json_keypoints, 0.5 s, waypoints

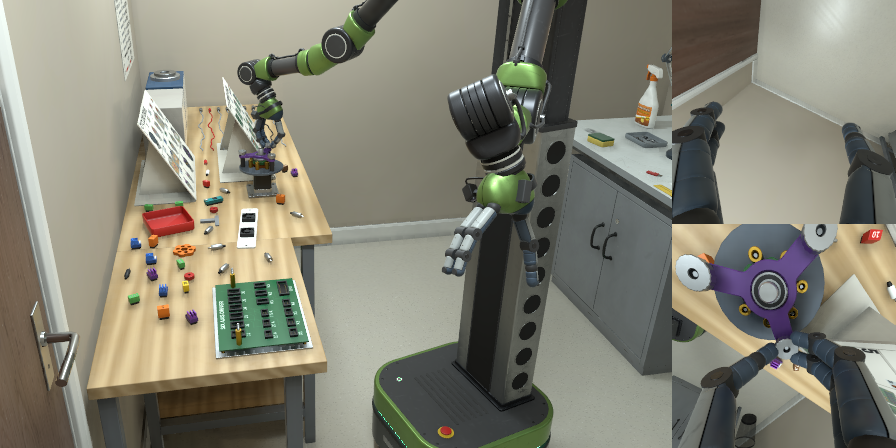R 392 -633 950, 4 -5 -100, 56 -82 7, 11, tips 0 -14 144, 12 15 146, -12 13 145. L 532 684 1182, 33 35 -88, -94 6 -33, 126, tips 0 75 145, 12 -74 147, -12 -74 147. Base. Camera 1102 1328 1654, -40 -81 -43, -90 44 1
{"right": {"points": [387.1, -626.1, 1069.9, 383.3, -619.9, 949.1, 400.7, -645.5, 951.2], "thumb": [0.0, -14.1, 143.8], "index": [11.5, 15.2, 146.4], "middle": [-11.5, 12.8, 145.3]}, "left": {"points": [491.6, 642.7, 1287.4, 463.0, 688.7, 1157.8, 600.4, 679.5, 1206.5], "thumb": [0.0, 75.2, 145.4], "index": [11.5, -74.1, 146.5], "middle": [-11.5, -74.1, 146.5]}, "base": [0.0, 0.0, 0.000]}

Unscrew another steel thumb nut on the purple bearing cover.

{"right": {"points": [385.0, -629.5, 1069.2, 383.4, -629.1, 948.8, 401.2, -638.1, 950.2], "thumb": [0.0, -3.2, 139.3], "index": [11.5, 2.3, 141.6], "middle": [-11.5, 4.0, 142.1]}, "left": {"points": [491.7, 643.3, 1287.1, 463.0, 689.2, 1157.5, 600.4, 680.0, 1206.1]}}
